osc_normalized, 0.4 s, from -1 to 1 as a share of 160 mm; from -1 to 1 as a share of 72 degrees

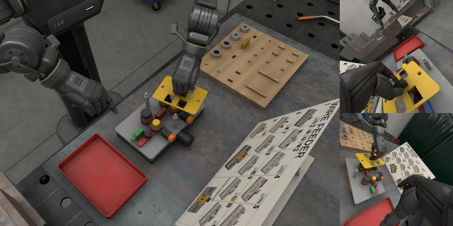R 503 -187 243, 0 0 -100, 83 56 0, 60, tips 13 -11 103, 13 88 104, 5 37 62, -9 34 56, -18 32 50. L 553 51 147, 0 0 -100, -33 94 0, 2, tips 12 -29 105, 13 -50 105, 6 -37 53, -8 -34 48, -18 -34 43. Base. Camera 905 -339 778, -41 40 -82, 70 71 0

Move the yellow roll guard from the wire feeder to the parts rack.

[-0.001, 0.002, 0.001, 0.000, 0.000, 0.000, -0.49, 0.000, 0.000, 0.000, 0.000, 0.000, 0.000, 0.000, 0.000, 0.000, 0.000, 0.000, 0.000, 0.000, 0.000, 0.000, 0.151, 0.405, -0.101, -0.003, 0.002, 0.225, 1.00, 0.000, 0.000, 0.000, 0.000, 0.000, 0.000, 0.000, -0.006, -0.005, -0.006, -0.005, -0.005, -0.002, -0.006, 0.001, 0.000, 0.000, 0.000]
